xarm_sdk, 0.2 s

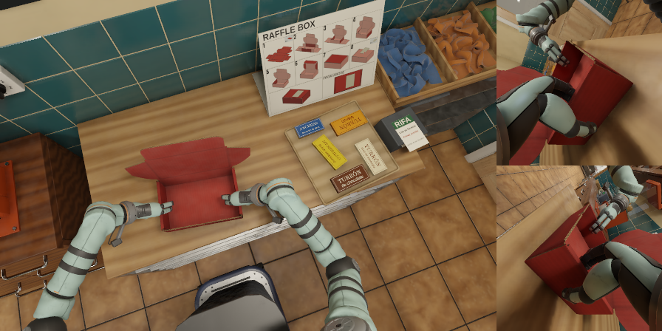R 446 -144 52, 29 7 -95, 21 97 14, 37, tips 12 14 104, 18 64 105, 4 64 105. L 495 90 51, 25 -18 -95, 18 97 -14, 37, tips 12 -15 105, 18 -64 105, 3 -64 106. Base. Camera 256 -112 1010, 28 -10 -95, -33 -94 1
right.set_servo_cartesian([445.8, -143.9, 51.9, 171.7, 15.7, 165.5])
right.set_gripper_position(390)
right.move_thumb(12.2, 14.2, 104.4)
right.move_index(17.5, 63.8, 105.2)
right.move_middle(3.8, 63.6, 105.4)
left.set_servo_cartesian([494.9, 89.7, 50.9, -171.7, 15.9, 172.1])
left.set_gripper_position(385)
left.move_thumb(12.4, -14.5, 104.8)
left.move_index(17.9, -63.7, 105.3)
left.move_middle(3.2, -63.6, 105.6)
base.move(0.0, 0.0, 0.0)

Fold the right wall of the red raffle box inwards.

right.set_servo_cartesian([444.9, -144.0, 52.2, 171.7, 15.7, 165.5])
right.move_thumb(12.0, 13.9, 104.3)
right.move_index(18.0, 63.1, 105.5)
right.move_middle(3.8, 63.9, 105.5)
left.set_servo_cartesian([493.0, 90.9, 51.1, -171.7, 15.8, 172.1])
left.set_gripper_position(386)
left.move_thumb(12.8, -14.7, 104.8)
left.move_index(18.2, -63.0, 105.3)
left.move_middle(3.3, -63.7, 105.5)
